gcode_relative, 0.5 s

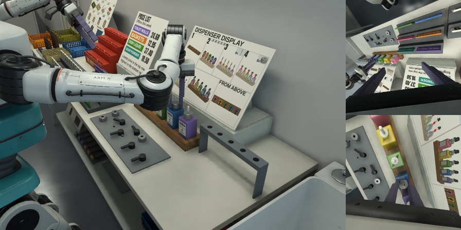R 528 -311 949, 0 0 -100, 72 -70 0, 30. L 539 174 1090, 21 -60 -77, 41 77 -48, 128. Base. Camera -177 -895 1445, 66 55 -51, 64 -77 0

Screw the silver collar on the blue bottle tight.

T1 G91 G1 X0.2 Y-0.5 Z-0.5 A0.0 B0.2 C-50.2 S0.7
